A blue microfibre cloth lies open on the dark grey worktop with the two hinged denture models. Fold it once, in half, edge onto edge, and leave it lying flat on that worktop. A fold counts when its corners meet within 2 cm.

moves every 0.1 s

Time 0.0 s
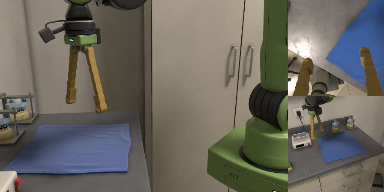C517 R463552406500600500424500565096e592442455

R501499501500500500492
R503501502500503500500
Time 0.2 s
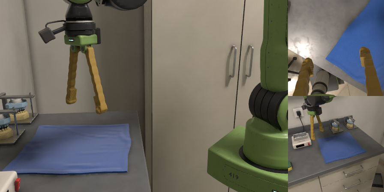C517 R463552406500600501424500565096e592442455

R507505503500507500477
R512510503500511500500
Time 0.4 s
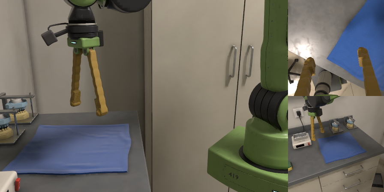C517 R464553406500600501427499568088e593442455

R515515504500515500470
R517519505500517500500
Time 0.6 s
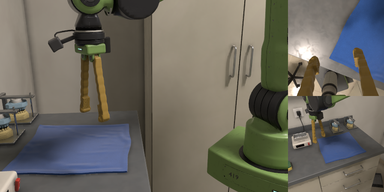C517 R468558407500600501438499578066e595442455

R517521505500517500473
R517522505499517500500
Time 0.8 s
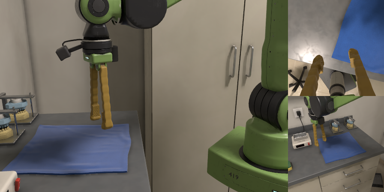C517 R472563408500600501449499586048e596442456

R516523505499518500479
R515524505500518500500
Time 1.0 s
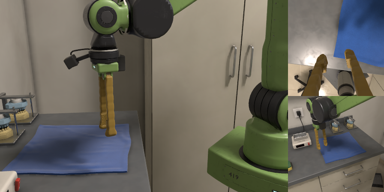C517 R475569409499600500462500592033e597442456

R514525504500517499500
R513525504500517499500
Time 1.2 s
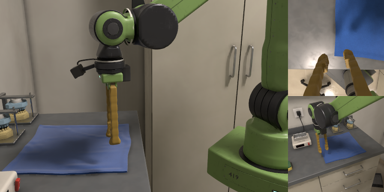C517 R478575410500600500474500597032e596442456

R512524504500517500500
R510522503500516500500
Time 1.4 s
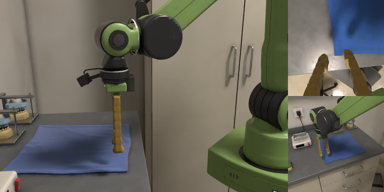C517 R480580410499600500487500599032e595442455

R507519502500513500500
R504518501500508500500
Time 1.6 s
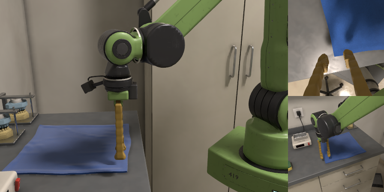C517 R481584410499600500495500600032e593442455

R503517501
R502512502
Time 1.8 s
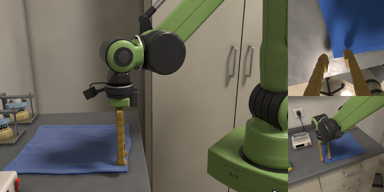C517 R482589411499600500497500600032e590443454

hold
hold
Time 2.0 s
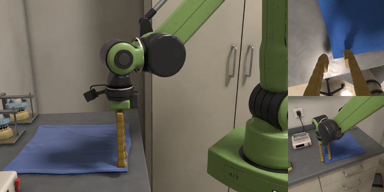C517 R482589411499600500497500600032e590443453

hold
hold
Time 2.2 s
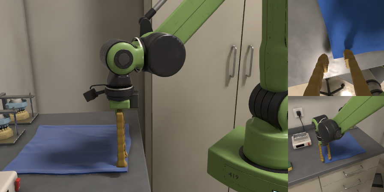C517 R482589411499600500497500600032e590443453

hold
hold
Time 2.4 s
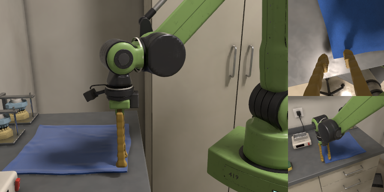C517 R482589411500600500497500600032e590443453

R501498501
hold
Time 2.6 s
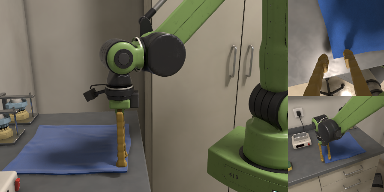C517 R482589411500600500497500600032e590443453

hold
hold
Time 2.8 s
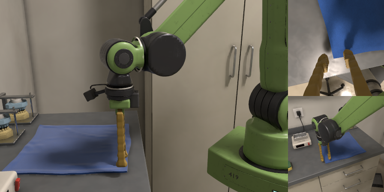C517 R482589411500600500497500600032e590443453

hold
R500501502
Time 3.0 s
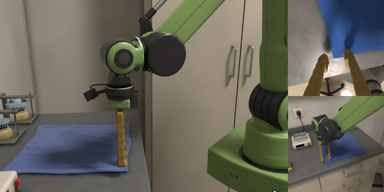C517 R482589411500600500497500600032e590443453

R500502502
R500503502
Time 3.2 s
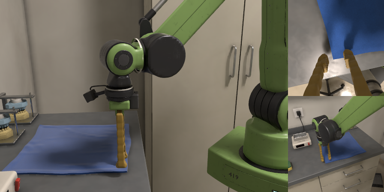C517 R482590411500600500497500600032e589443453

R500503502
R499503502
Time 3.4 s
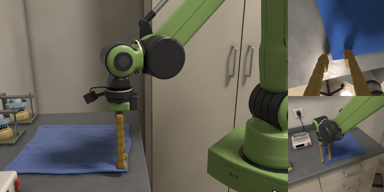C517 R482591411500600500497500600032e588443453

R499503501
R500503501
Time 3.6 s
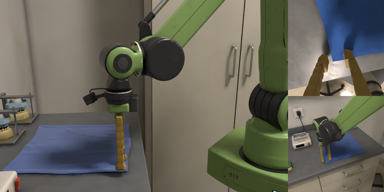C517 R482592411500600500497500600032e587443453

R500503502
R500504502
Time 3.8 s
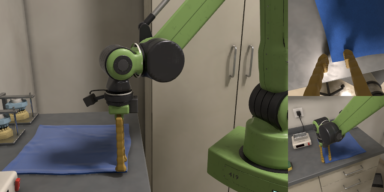C517 R482593412499600500497500600032e587443452

R500504501
R500504501
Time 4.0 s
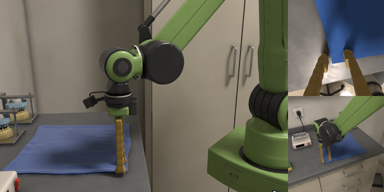C517 R481594411499600500497500600032e585443452

R501504501
R501504501
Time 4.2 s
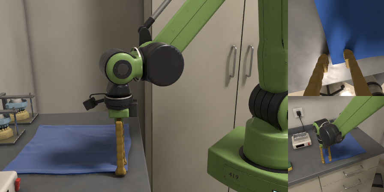C517 R481595411499600500497500600032e585444452

R501505501
R501499501
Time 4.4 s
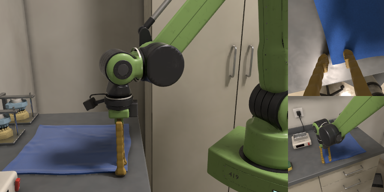C517 R481595412499600501497499600032e584444451

hold
hold
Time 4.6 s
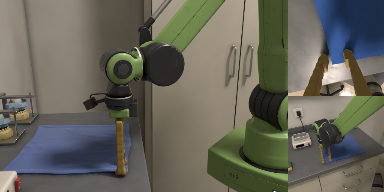C517 R482595412499600501497499600032e585444452

hold
hold
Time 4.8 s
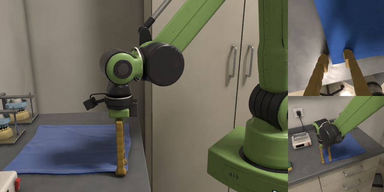C517 R482595412499600501497499600032e585444452

hold
R500500503500500500490
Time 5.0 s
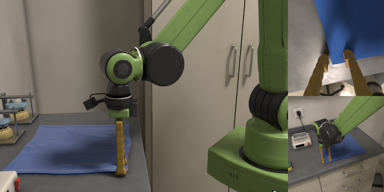C517 R482595412499600501497499600032e585444452

R500500505500500500481
R500500506
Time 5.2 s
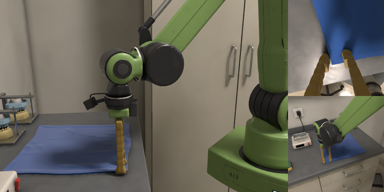C517 R481595412500600501497499600027e585444452

R500500507499500500473
R500500506
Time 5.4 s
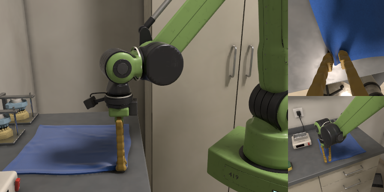C517 R481595414500600500497500600007e585443452

R500500505
R501500504
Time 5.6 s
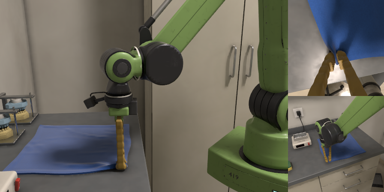C517 R481595415500600500497500600003e585443452

hold
hold
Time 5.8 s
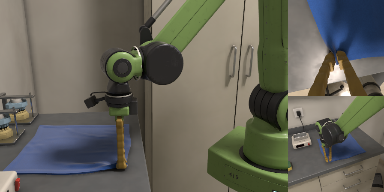C517 R481595415500600500497500600003e585443452

R500501501
hold
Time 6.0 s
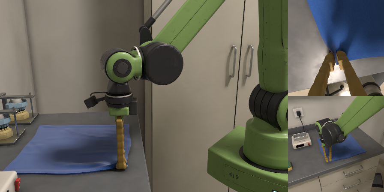C517 R481595415500600500497500600003e585443452

hold
R500489502
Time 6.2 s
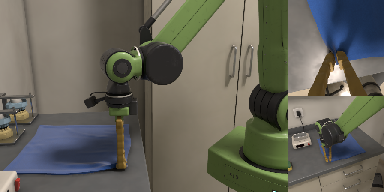C517 R481594415500600500497500600003e585443452

R499477505
R497467511
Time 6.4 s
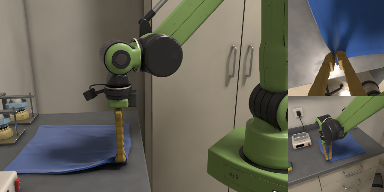C517 R481588416500600500497500600003e589443454

R493461518
R491461525
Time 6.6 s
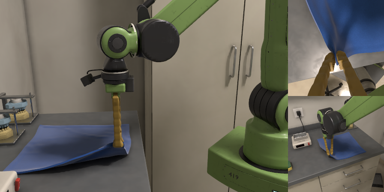C517 R479579421500600500497500600003e595442456

R490465530
R489471535
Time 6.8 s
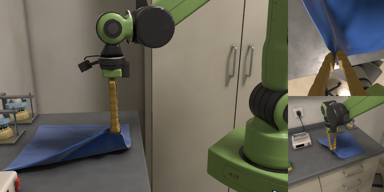C517 R477574425500600499497501600003e599442458

R490475540
R492480543
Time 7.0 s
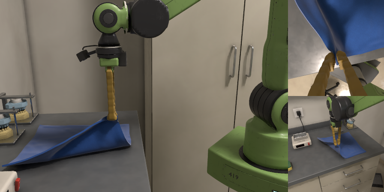C517 R474568434500600499497501600003e602442458

R495485545
R498492547
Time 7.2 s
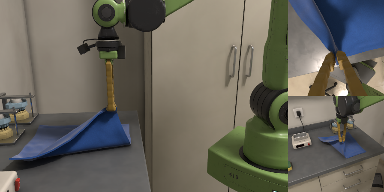C517 R473565446500600499497501600003e603442458

R501497548
R504503547
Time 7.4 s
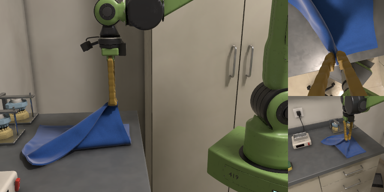C517 R473564457500600499497501600003e604442458

R507509546
R510516544501501499500
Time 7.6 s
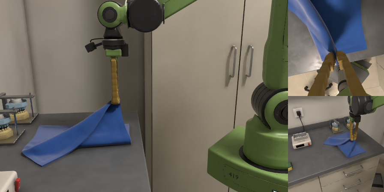C517 R474567466500600499497501600003e604442458

R512522541
R512527537
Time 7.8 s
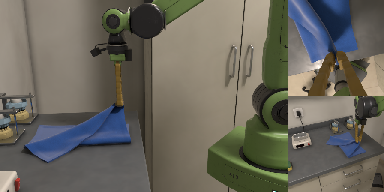C517 R477573475500600499498501600003e602442459

R512531531
R510530522
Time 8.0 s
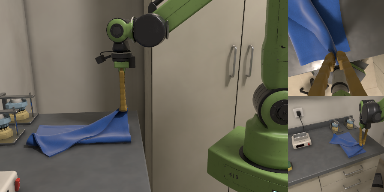C517 R479580481500600499498501600003e598442460

R507525514
R504514507
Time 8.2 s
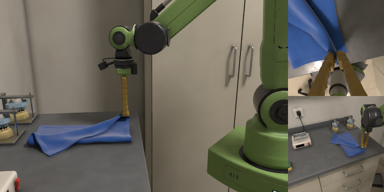C517 R480585484500600500498500600002e594442461

R502504503
hold
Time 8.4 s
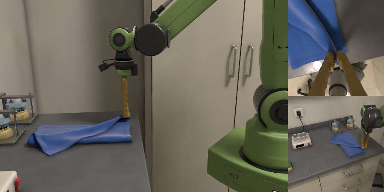C517 R480585484501600500498500600003e593442461

hold
hold
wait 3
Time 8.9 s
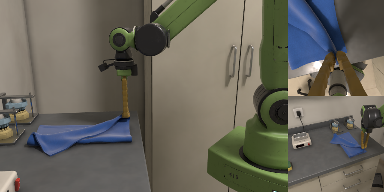C517 R480585484501600500498500600002e593442461

R501507502
R502513502500500501500
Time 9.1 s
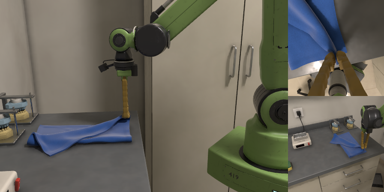C517 R481587484500600500498500600002e592442461

R502513502
R502509502500500500511
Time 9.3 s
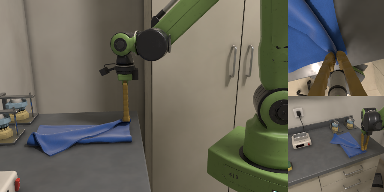C517 R481590484500600500498500600002e591443462

R500505502
R501501501
